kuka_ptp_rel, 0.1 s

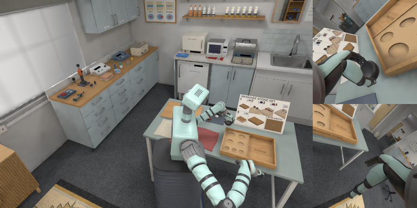R joints 44 74 -43 128 75 -75 66, 454 -214 188, 0 0 -100, 94 35 0, 81, tips 13 -10 103, 18 89 104, 3 90 105. L joints 13 24 28 105 66 -104 15, 459 448 91, 0 0 -100, -100 6 0, 49, tips 13 -9 105, 18 -71 105, 3 -71 105. Torso joints 291. Base. Camera -28 -966 1296, -11 81 -57, 99 9 -6

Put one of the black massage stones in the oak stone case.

L: PTP_REL {A1 1.99, A2 -2.14, A3 -2.20, A4 -0.10, A5 -4.16, A6 -0.16, A7 2.96}
L: GRIP(34.5)
